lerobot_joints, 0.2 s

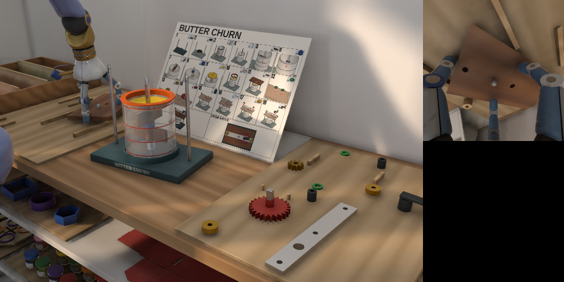R joints -9 40 9 102 -13 29 -1, 561 129 40, 17 3 -98, 88 44 17, 112, tips 0 -79 147, 49 28 147, -49 29 147. Torso joints 584. Base. Camera -220 -955 475, 70 59 -39, 64 -77 -1
{"j1.pos": -8.5, "j2.pos": 40.2, "j3.pos": 8.5, "j4.pos": 101.7, "j5.pos": -13.3, "j6.pos": 28.9, "j7.pos": -0.5, "grip.pos": 79, "thumb_x.pos": 0.0, "thumb_y.pos": -79.3, "thumb_z.pos": 146.7, "index_x.pos": 48.7, "index_y.pos": 28.3, "index_z.pos": 146.6, "middle_x.pos": -49.3, "middle_y.pos": 28.7, "middle_z.pos": 146.8, "t1.pos": 583.9, "forward.pos": 0.0, "left.pos": 0.0, "turn_left.pos": 0.0}

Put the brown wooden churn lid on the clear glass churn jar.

{"j1.pos": -8.5, "j2.pos": 40.3, "j3.pos": 8.5, "j4.pos": 101.7, "j5.pos": -13.3, "j6.pos": 28.9, "j7.pos": -0.5, "grip.pos": 75, "thumb_x.pos": 0.0, "thumb_y.pos": -79.4, "thumb_z.pos": 146.7, "index_x.pos": 44.7, "index_y.pos": 25.2, "index_z.pos": 146.6, "middle_x.pos": -45.3, "middle_y.pos": 26.2, "middle_z.pos": 146.8, "t1.pos": 583.9, "forward.pos": 0.0, "left.pos": 0.0, "turn_left.pos": 0.0}
